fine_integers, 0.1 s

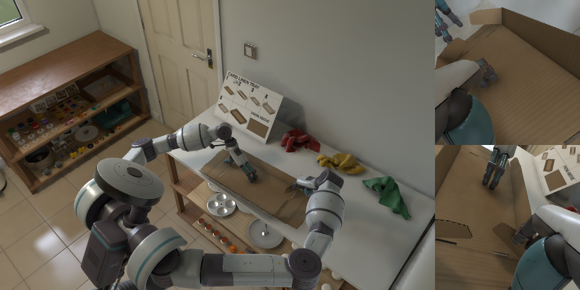R 834 -299 864, 0 0 -100, 26 97 0, 85, tips 21 -14 152, 22 129 153, 8 54 93. L 779 77 797, 1 -2 -100, 2 100 -2, 119, tips 21 44 130, 30 -159 130, 5 -160 131. Base. Camera -144 -809 2293, 47 53 -71, 71 -70 -6
83353,-29944,86430,4084,31133,-58,8526,2122,-1410,15171,2157,12900,15295,825,5412,9326,77900,7697,79724,355,31311,-242,11900,2142,4405,13017,3028,-15948,13039,532,-16039,13145,0,0,0

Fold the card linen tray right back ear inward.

83902,-28016,86030,4070,31166,-11,8545,2116,-1422,15175,2236,13001,15292,814,5448,9318,77909,7876,78033,319,31475,325,11900,2208,3845,13493,2987,-15940,13014,503,-14940,13793,-3,2,1
